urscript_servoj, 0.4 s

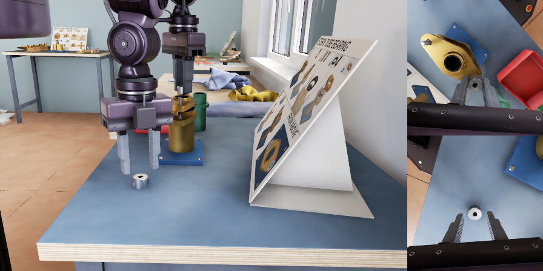R joints 100 41 -124 120 -62 -6 -133, 372 -164 43, 0 0 -100, 88 48 0, 42. L joints 125 12 -132 108 -48 23 -142, 439 52 146, 0 0 -100, -59 81 0, 26. Torso joints 750. Base. Camera 474 -697 273, 2 95 -31, 100 -1 2
servoj([1.7501, 0.7077, -2.1692, 2.0897, -1.0829, -0.1115, -2.3256]) # right
rq_move(159) # right
servoj([2.1860, 0.2015, -2.2963, 1.8879, -0.8464, 0.4004, -2.4748]) # left
rq_move(195) # left
set_torso([0.750])
set_base([0.000, 0.000, 0.0000])

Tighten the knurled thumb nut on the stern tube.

servoj([2.1838, 0.1994, -2.2949, 1.8865, -0.8474, 0.4004, -2.4691]) # left
rq_move(160) # left
set_base([0.000, 0.000, -0.0001])
